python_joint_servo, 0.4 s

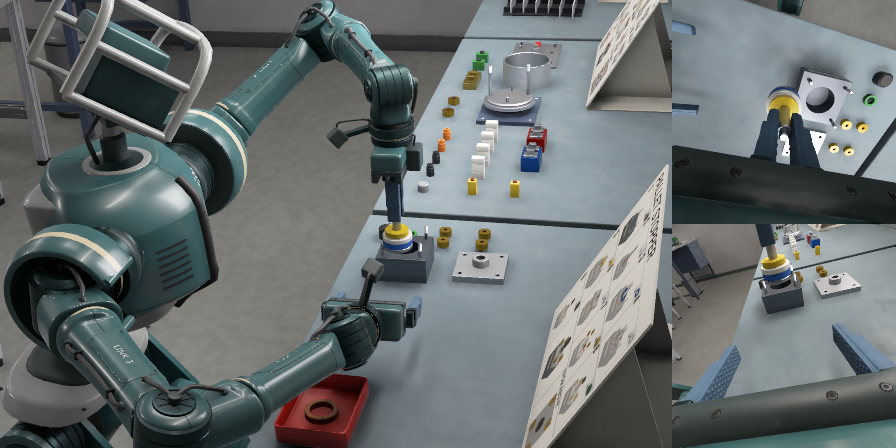R joints 82 44 -94 111 -34 26 -69, 404 39 63, -4 96 -29, 100 5 0, 105. L joints -46 136 65 109 121 -88 61, 400 184 144, 0 0 -100, -5 100 0, 13. Torso joints 279. Base. Camera 798 -1342 943, -28 84 -46, 96 28 -7
right.servo_j([1.439, 0.763, -1.643, 1.946, -0.600, 0.450, -1.212])
right.gripper.move(0.105)
left.servo_j([-0.801, 2.379, 1.136, 1.908, 2.117, -1.528, 1.058])
left.gripper.move(0.013)
torso.move(0.279)
base.move(0.000, 0.000, 0.000)

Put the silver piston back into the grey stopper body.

right.servo_j([1.468, 0.587, -1.715, 1.887, -0.609, 0.318, -1.180])
left.servo_j([-0.781, 2.224, 1.115, 1.928, 2.062, -1.605, 0.956])
left.gripper.move(0.000)
torso.move(0.281)
